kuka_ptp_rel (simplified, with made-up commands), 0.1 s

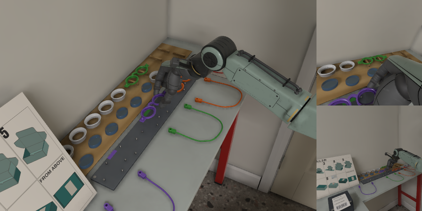R joints 13 -6 110 -1 -62 41, 568 -74 802, 28 33 -90, 71 -70 -4, 24, tips 20 26 149, 20 85 150, 8 54 76, -14 52 67. Torso joints 655. Base. Camera 218 587 1428, 36 -66 -66, -88 -47 0

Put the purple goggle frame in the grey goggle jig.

PTP_REL {A1 -3.40, A2 -0.51, A3 0.52, A4 -2.56, A5 -0.25, A6 3.73}
GRIP(9.6)
